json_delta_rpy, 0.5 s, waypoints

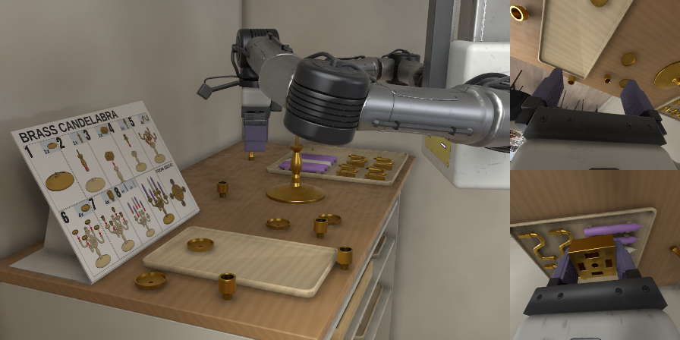R 331 -434 998, 0 0 -100, 97 -24 0, 56. L 466 130 1092, 0 0 -100, 0 -100 0, 94. Base. Camera 403 1200 1321, 6 -96 -26, -100 -6 1

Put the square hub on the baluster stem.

{"right": {"position": {"x": 34.5, "y": 117.5, "z": 62.2}, "rotation": {"roll": -0.2, "pitch": 0.0, "yaw": 46.6}, "grip": 0.49}, "left": {"position": {"x": 0.4, "y": -0.3, "z": 0.1}, "rotation": {"roll": -0.1, "pitch": 0.0, "yaw": 0.0}}, "base": {"forward": 0.1, "left": 0.1, "turn_left": 0.0}}
